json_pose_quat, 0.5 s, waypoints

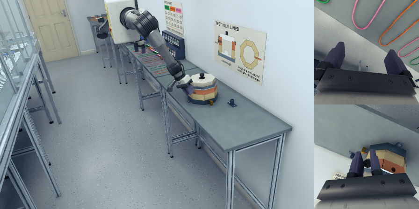R 273 -562 969, 41 -20 -89, -44 81 -38, 19. L 170 522 952, 0 0 -100, 50 -87 0, 94. Base. Camera -164 -1836 1636, 16 86 -48, 96 -24 -12
{"right": {"position": [0.273, -0.562, 0.969], "rotation": [0.174, -0.265, 0.936, -0.153], "gripper": 0.019}, "left": {"position": [0.170, 0.522, 0.952], "rotation": [0.000, -0.966, -0.260, 0.001], "gripper": 0.094}, "base": [0.000, 0.000, 0.000]}

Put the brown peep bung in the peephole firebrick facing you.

{"right": {"position": [0.236, -0.501, 0.969], "rotation": [0.390, -0.101, 0.915, -0.041], "gripper": 0.010}}
